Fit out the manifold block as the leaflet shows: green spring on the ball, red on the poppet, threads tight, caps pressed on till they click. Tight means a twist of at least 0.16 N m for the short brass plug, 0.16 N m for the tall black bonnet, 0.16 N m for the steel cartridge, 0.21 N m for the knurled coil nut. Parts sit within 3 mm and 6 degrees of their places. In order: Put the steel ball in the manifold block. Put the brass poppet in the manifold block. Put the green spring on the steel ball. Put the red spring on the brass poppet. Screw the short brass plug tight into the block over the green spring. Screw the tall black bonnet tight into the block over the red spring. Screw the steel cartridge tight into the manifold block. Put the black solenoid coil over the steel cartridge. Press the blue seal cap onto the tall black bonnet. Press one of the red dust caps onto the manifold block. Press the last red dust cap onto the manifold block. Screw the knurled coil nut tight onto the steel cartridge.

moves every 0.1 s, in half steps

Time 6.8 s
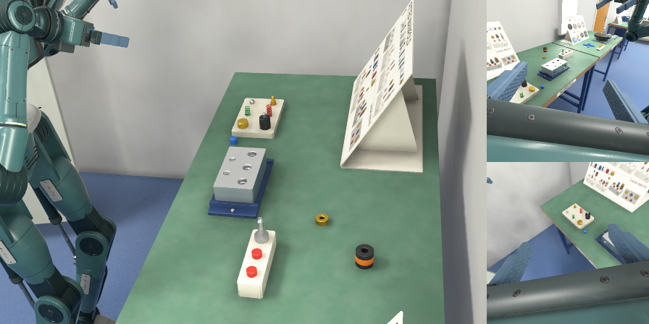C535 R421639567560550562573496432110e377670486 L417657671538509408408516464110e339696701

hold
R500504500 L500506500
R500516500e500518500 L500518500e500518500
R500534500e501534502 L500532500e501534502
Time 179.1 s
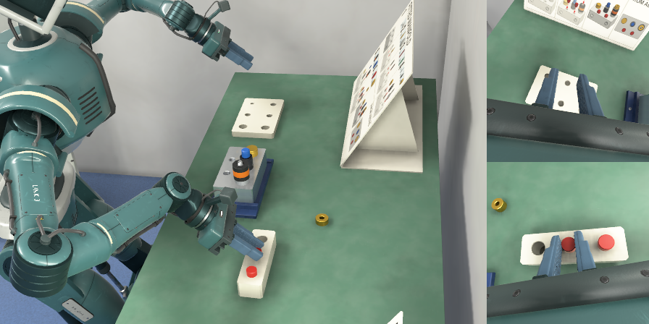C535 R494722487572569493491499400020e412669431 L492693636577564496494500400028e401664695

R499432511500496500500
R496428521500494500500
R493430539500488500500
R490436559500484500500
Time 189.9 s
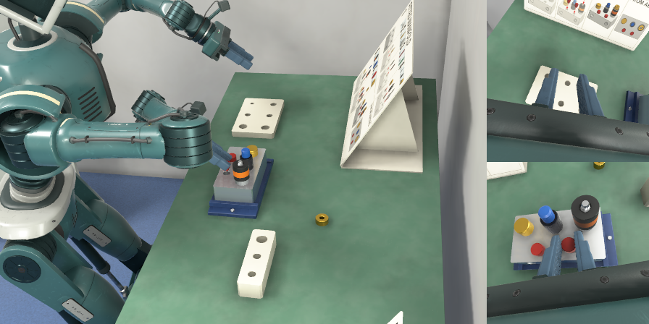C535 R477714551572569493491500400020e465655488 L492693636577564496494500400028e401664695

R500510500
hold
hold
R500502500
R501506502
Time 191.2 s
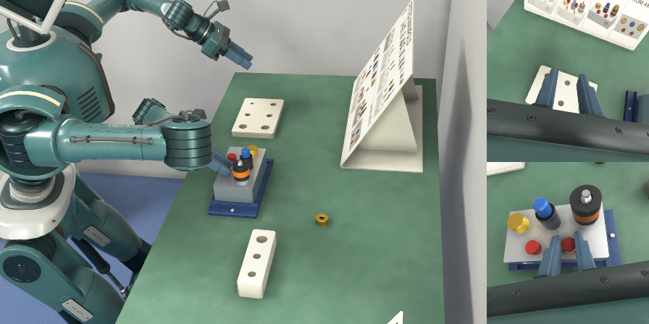C535 R477718551573568493491500400020e465657489 L491693636577563496494500400028e401664695

R500508500
R500502500
R500498500
hold
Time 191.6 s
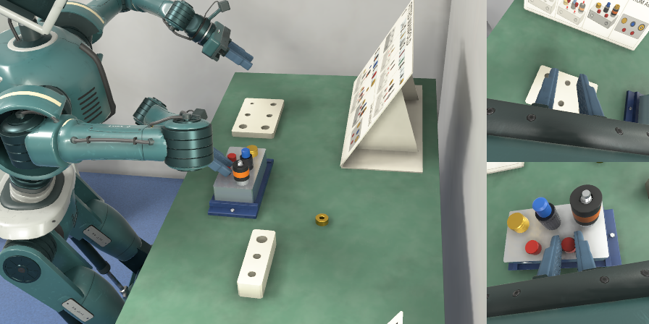C535 R477718551572569494491500400020e465657489 L492693636577564496495500400028e401664695

hold
R501496502500500500514
R501496502500500500511
R500498500
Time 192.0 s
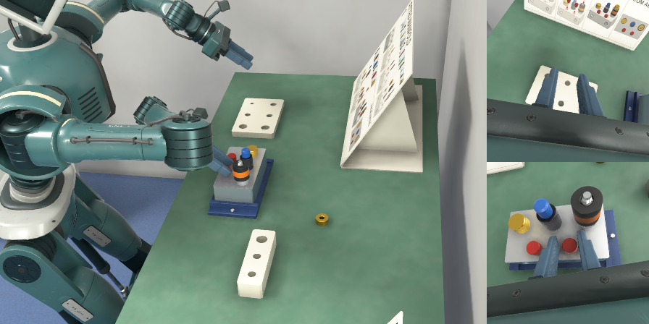C535 R478718552572569494491500400031e465657488 L492693636577564496495500400028e401664695

hold
hold
hold
R500474500
R503446498500498500512e494462487
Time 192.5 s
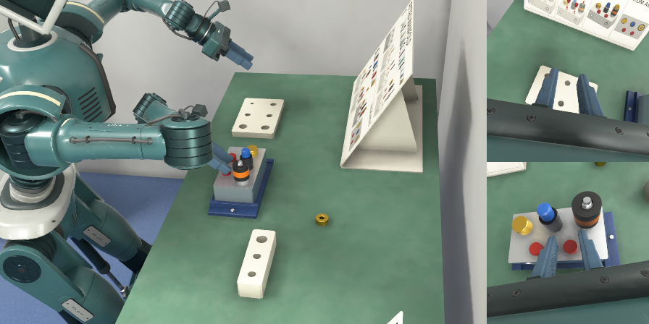C535 R478714551572569494491500400031e465656488 L492693636577564496494500400028e401664695

R509432495498494504500e489448470
R520434489496490508500
R534446481493482513500
R544464475489476519500
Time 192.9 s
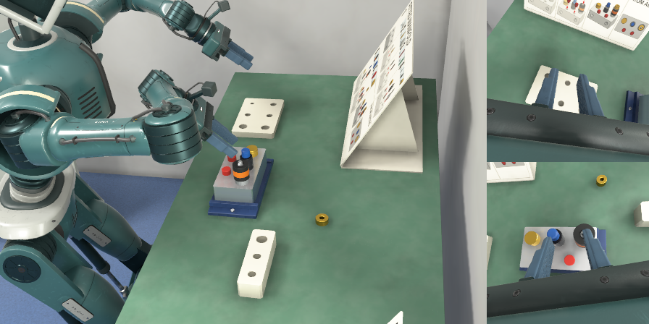C535 R483701548567574498502496400043e461646479 L491693636577564496494500400028e401664695

R550486473489472522500
R550502473490472523500
R552512472490472523500
R552518472491470520500
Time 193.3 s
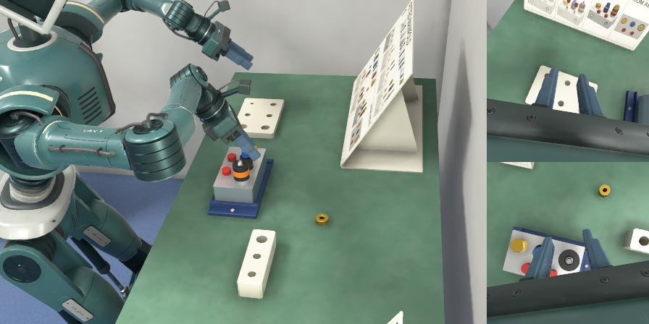C535 R494702542552585505524491403043e455645467 L492693636577564496494500400028e401664695

R549522471491470520500
R548522470489472522500
R550522470489472522500
R550522470489472522500
